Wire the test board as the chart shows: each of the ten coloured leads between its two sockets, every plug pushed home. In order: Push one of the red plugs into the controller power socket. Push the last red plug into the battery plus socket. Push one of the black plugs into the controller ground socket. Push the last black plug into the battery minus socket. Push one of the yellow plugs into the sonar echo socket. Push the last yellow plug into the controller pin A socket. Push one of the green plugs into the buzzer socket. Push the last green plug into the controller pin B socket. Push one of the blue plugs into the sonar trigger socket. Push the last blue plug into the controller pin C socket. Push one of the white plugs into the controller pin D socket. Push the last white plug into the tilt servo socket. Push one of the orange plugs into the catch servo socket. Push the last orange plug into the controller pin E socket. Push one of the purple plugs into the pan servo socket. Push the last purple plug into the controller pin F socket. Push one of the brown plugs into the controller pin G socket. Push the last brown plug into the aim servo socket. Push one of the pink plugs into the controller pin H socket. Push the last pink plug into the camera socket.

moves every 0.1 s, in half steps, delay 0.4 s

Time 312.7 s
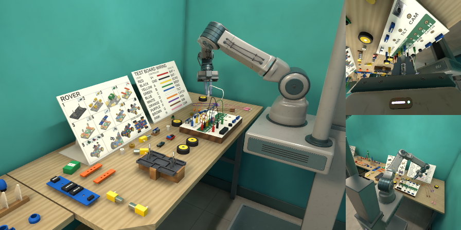C523 R550620596503581441600500506011e544537551

R500524500
hold
hold
R500500500
hold
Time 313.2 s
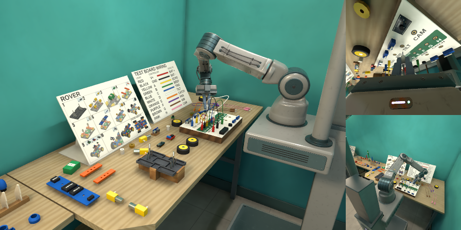C523 R550635595503581441600500505011e542545553

hold
R499502502
R499506502
R499510502
R500512500
R500512500
R500512500
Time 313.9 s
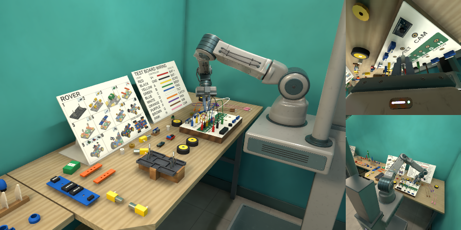C523 R550636595503581441600500505011e542546553

R500512500
R502510501
R501512502
hold
hold
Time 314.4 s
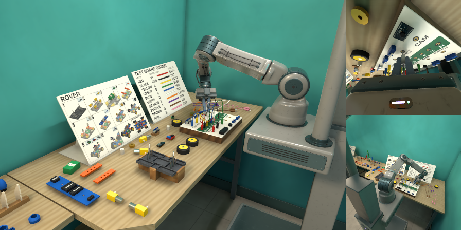C523 R550639595503581441600500505011e542547554

hold
hold
R499502502
R499506502
R499510502
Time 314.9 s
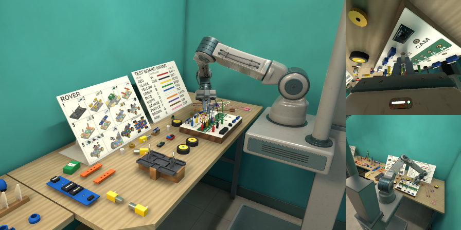C523 R550641595503580441600500505011e542549555

R501512502
R501514502
R501516502
R499516502
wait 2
R499504502
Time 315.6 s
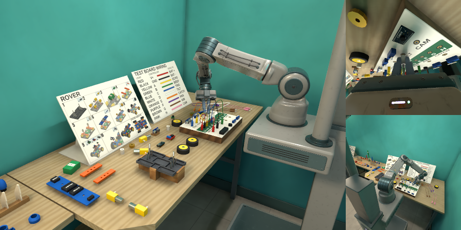C523 R550641595503580440600501505011e542549555

hold
hold
R499500502500500500500
hold
hold
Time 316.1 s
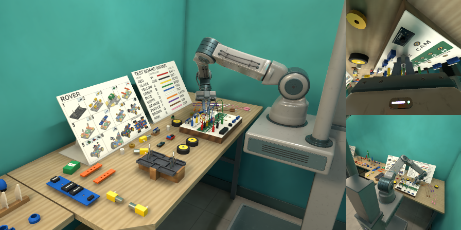C523 R550642595503580441600500505011e542550555

hold
R500500500500500500500
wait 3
R500500500500500500510
R499502502502500501507
R499502502502500499500
hold
R502498501
R500492506
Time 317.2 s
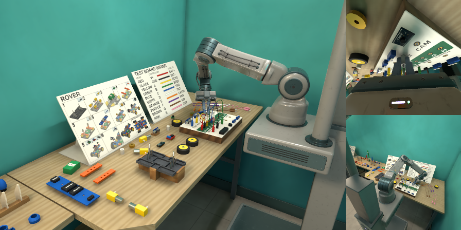C523 R550642595503580440600501505018e542550556

R501482513
R499468520
R499458529502498501503
R498454532502494501500
R498460532504490501503
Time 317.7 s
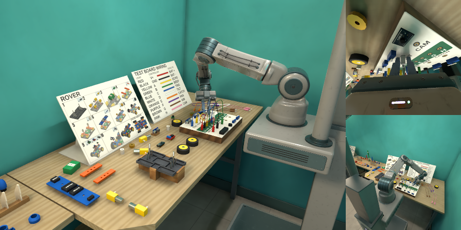C523 R550642596503581441600500505018e542549556

R499472527508482500500
R499486520514476502500
R497498518515468504500
R499502518517466505500
R499504518517464505500
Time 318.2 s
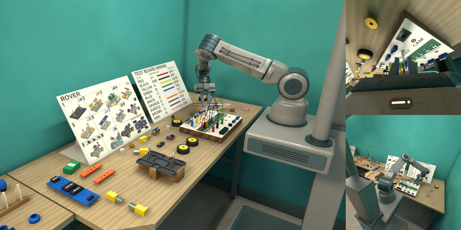C523 R549633603505582443600500509022e544545558

R498504516519464505500e486494467
R498506516517464507500e488494468
R498504516516466508500e491490471
R500504516516466510500
R500504516515464512500
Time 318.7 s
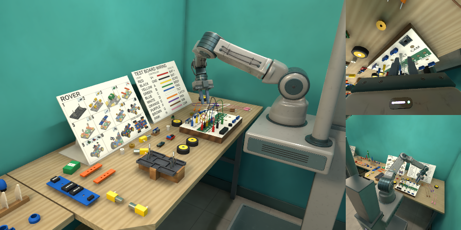C523 R549631608516589457594500535022e542543553

R498504516513464512500
R498504516513464512500
R497504518513464512500
R498504516513464514500
R498504516512466516500
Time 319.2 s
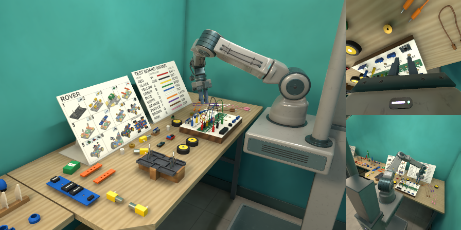C523 R549632612519595476579500562022e540540546

R498504516510466515500
R498504516508464517500
R498504516508464517500
R498504516508466519500
R498504516506466518500
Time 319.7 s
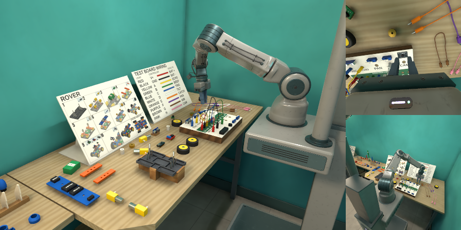C523 R548634616512599492555500583022e542534543

R496504515504464518500
R496504515504464518500e527480530
R496504515503464519500e528484534
R498504516501464519500e533486540
R498504516499466518500
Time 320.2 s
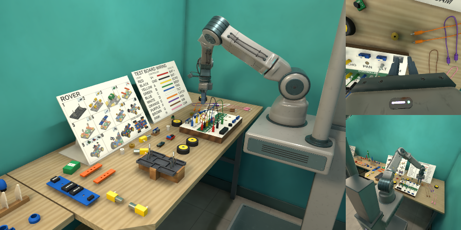C523 R547635620498600501527500596022e548526547

R496504515499466520500
R496502514497464520500
R498504514497464520500
R496504514495464517500
R496504514493466517500
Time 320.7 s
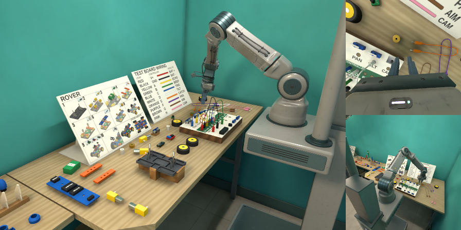C523 R546636625481598499493500600022e557522559

R496504515492466516500
R498504516491466518500
R498504514491464518500
R498504514489464518500
R498504514490464516500
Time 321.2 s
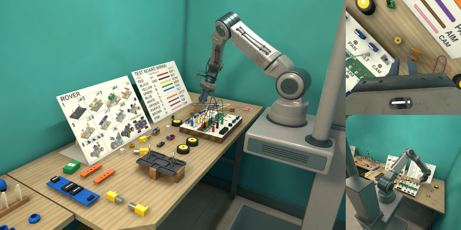C523 R546637628467594487463500593022e565525571

R498504516488466515500
R496504514486466513500
R498504514486466513500
R496504514486464513500
R498504514484464512500
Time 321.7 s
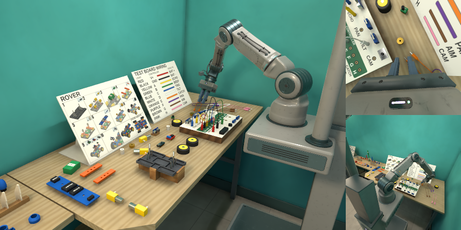C523 R545638632461587468435500576022e572535583

R498506514485466510500
R498510514485468509500
R498518508486474507500
R497528503488480505500
R497534497493488502500
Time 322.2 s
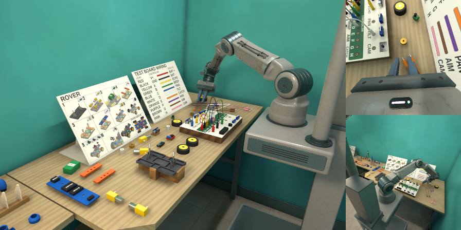C523 R545638635465578448417500555022e576548591

R497534495498494501500
R497526495
R499516498
hold
hold
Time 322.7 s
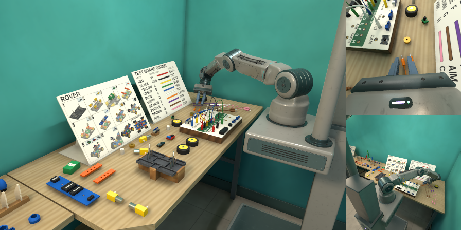C523 R544644637474570434407500536022e581569598

hold
hold
R501504498500502500500
R502508494500504500500
R502510494500504500500
R501510496
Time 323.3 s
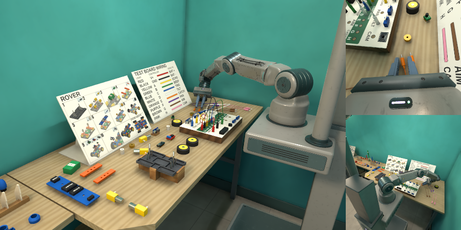C523 R544647637475570433407500536022e581572598

R500510500
R500512500
R500512500
R500512500
R500510500
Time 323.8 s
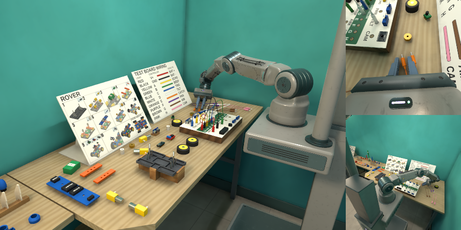C523 R544649636473570434407500538022e580571597

R500500500
hold
hold
hold
hold
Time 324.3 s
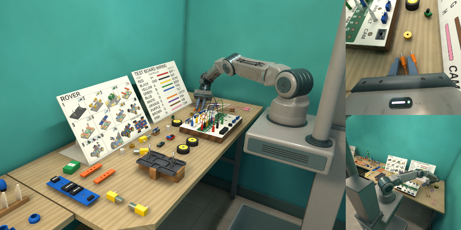C523 R544651636473570434407500538022e581573598

hold
R500500500500500500478
hold
hold
hold
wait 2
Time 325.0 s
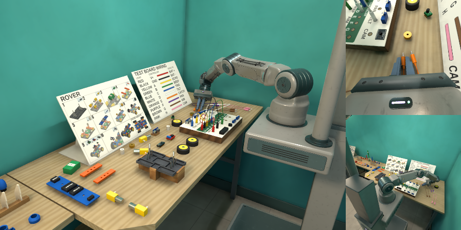C523 R544651636473570434407500538011e580573598

R500498500
R500494500
R500488500
R498474493502502501500
R496460484504504499500
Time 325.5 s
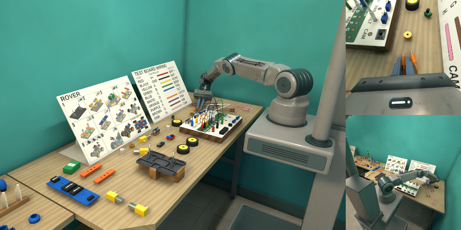C523 R544651636473570434407500538010e580573598

R493440471507506496500
R492428461510508494500
R488414460512510495500
R485406463512512493500
R484402467513514491500
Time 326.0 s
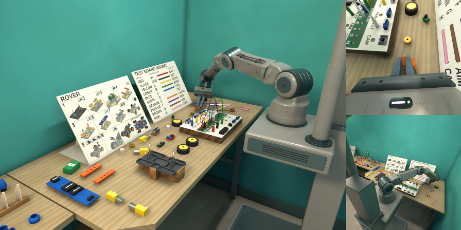C523 R543645634472571436408499540010e578565596

R482400468515514491500
R482396473515514491500
R483394479515514490500
R483392485513514489500
R484390490513514489500
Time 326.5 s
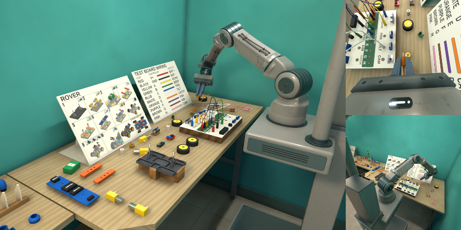C523 R539620623470580449414500550010e571529579

R489390495513514489500
R490392497513514489500
R499400502513514489500
R511410505513514489500
R525424509513514489500
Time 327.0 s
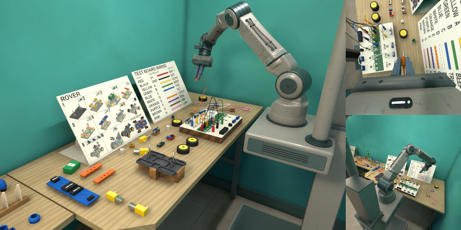C523 R536595620471588462420500560010e572512565

R536434512513516489500
R550446513512516487500
R562458516512514487500
R572472517512514487500e514480477
R581484515512514487500
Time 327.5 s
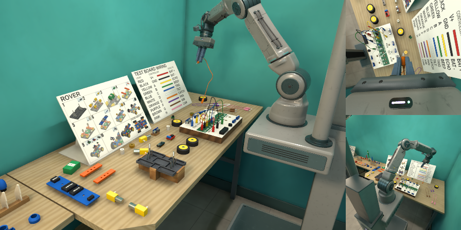C523 R539572621476594476428499570010e577501553

R592498514510514484500
R602510514510514484500
R606520514510514486500
R607522512510514486500
R603524509508514486500e502496492
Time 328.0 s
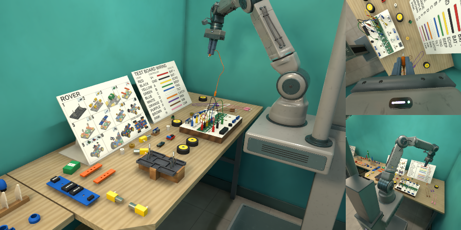C523 R556564624484598489438499579010e582494546

R595524507508514486500e483506493
R584522504506512487500e469514494
R574520503505510489500e465518499
R562518502504508491500e465518501
R553516502504506491500e468518502
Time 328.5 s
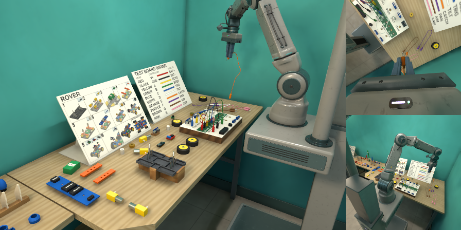C523 R583569628496600498449499586010e587491543

R544514499504506493500e479512503
R535512499503504495500
R525508500501504496500
R515504500501502496500
R506502500
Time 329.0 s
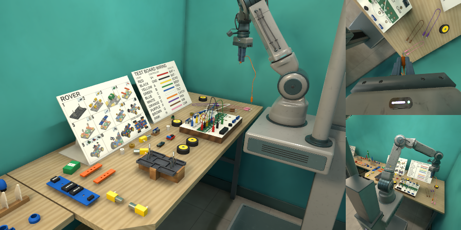C523 R599574628504600503456500590010e579495543

hold
hold
hold
hold
hold
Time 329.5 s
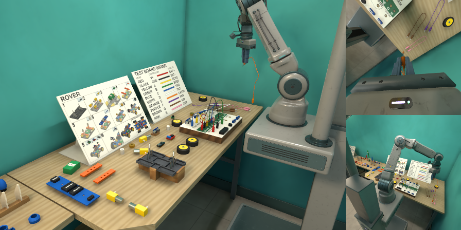C523 R604576628507600504457500590010e578496544

hold
hold
hold
hold
hold
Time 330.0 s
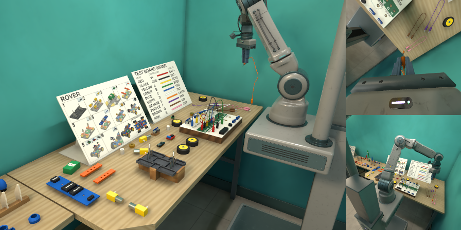C523 R604576628507600504457500590010e578496544

hold
hold
hold
hold
hold
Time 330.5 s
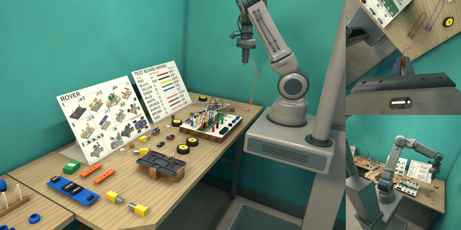C523 R604576628507600504457500590010e578496544

hold
hold
hold
hold
hold
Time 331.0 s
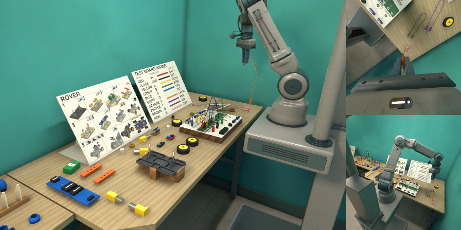C523 R604576628507600504457500590010e578496544

hold
hold
hold
hold
hold
hold
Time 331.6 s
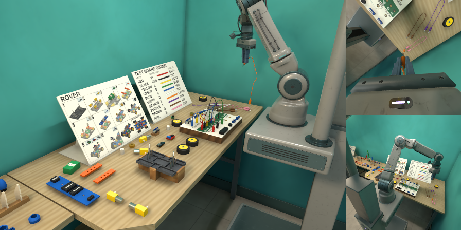C523 R604576628507600504457500590010e578496544

hold
hold
hold
hold
hold
R501504498
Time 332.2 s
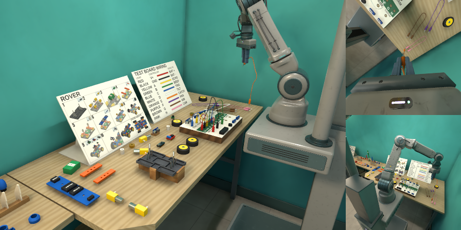C523 R604576628507600504457500590010e578496544

R501508498
R499514498
R499520498
R497530495501500498500
R494538490501500496500
R491544485504500493500
R489546480504500491500
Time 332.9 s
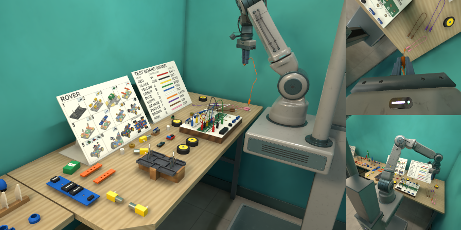C523 R604577628507600504457500591010e577496544

R484554475507500487500
R480560468508500484500
R475564460510500478500e421546456
R471564453512500472500e400568440
R463560445514500469500e395580419
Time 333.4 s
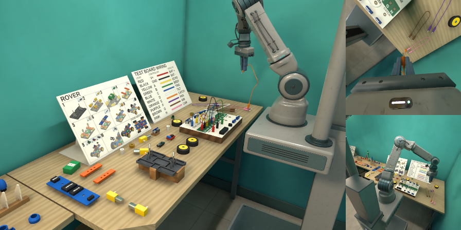C523 R602588625512599506458500591010e571499541

R461554436517500465500
R460550433518500463500
R457550435516500463500
R460552440515500467500
R465556445513500473500
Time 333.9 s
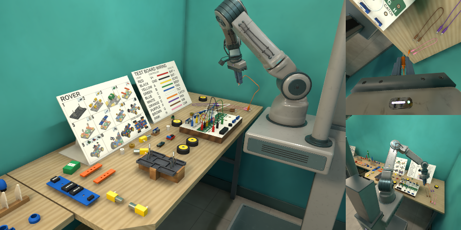C523 R595603615531594515458500591010e554510530

R472560455510500478500
R480566466507500483500
R487568480503500488500
R492564490502500494500
R497552497
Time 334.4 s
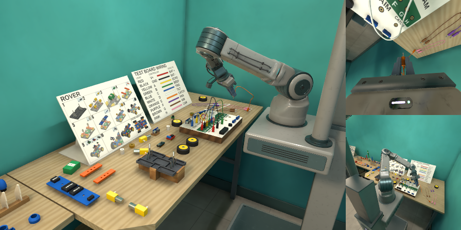C523 R585617599557578527457499590010e536537503

R500540500
R500524500
R500512500
R500504500
hold
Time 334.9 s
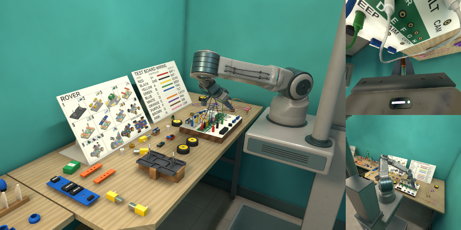C523 R582633593564571530458500591010e531554497

hold
hold
hold
hold
hold
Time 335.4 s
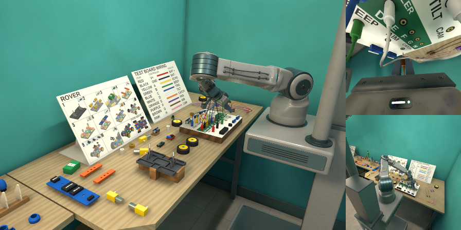C523 R582636593564571530458500591010e531556498

hold
R500504500
R500508500
R498512499
R498512499
